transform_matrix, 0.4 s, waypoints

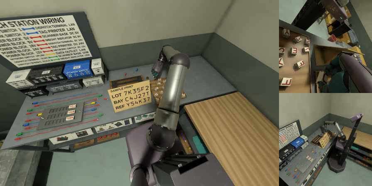R 558 -210 143, 16 18 -97, -75 67 0, 11, tips 15 29 124, 16 66 125, 6 43 67, -9 40 59, -21 39 53. Base. Camera 11 129 772, 53 -18 -83, -32 -95 0
matrix: -0.648 -0.746 0.157 0.558 -0.724 0.666 0.177 -0.210 -0.237 0.001 -0.972 0.143; gripper: 0.011; thumb: 0.015 0.029 0.124; index: 0.016 0.066 0.125; middle: 0.006 0.043 0.067; ring: -0.009 0.040 0.059; little: -0.021 0.039 0.053
base: 0.000 0.000 0.000

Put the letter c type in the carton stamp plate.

matrix: -0.652 -0.741 0.160 0.559 -0.720 0.671 0.178 -0.207 -0.239 0.001 -0.971 0.221; gripper: 0.000; thumb: 0.016 0.045 0.119; index: 0.018 0.051 0.121; middle: 0.006 0.044 0.063; ring: -0.010 0.041 0.057; little: -0.021 0.040 0.052
base: 0.000 -0.001 0.000
